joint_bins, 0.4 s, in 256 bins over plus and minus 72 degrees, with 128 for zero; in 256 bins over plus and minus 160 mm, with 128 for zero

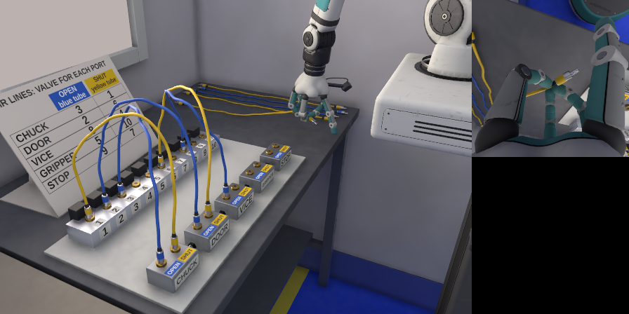R joints 34 39 122 -2 13 -84, 428 -247 935, 8 -6 -99, 61 80 0, 4, tips 0 -9 133, 96 -31 142, 6 8 134, -6 8 133, -91 -29 144. Torso joints 840. Base. Camera 54 900 1442, 42 -77 -47, -88 -47 -1

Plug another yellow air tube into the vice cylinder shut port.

120 126 134 96 123 195 0 128 129 126 124 129 130 127 127 127 129 126 126 129 128 128 128 128 128 128
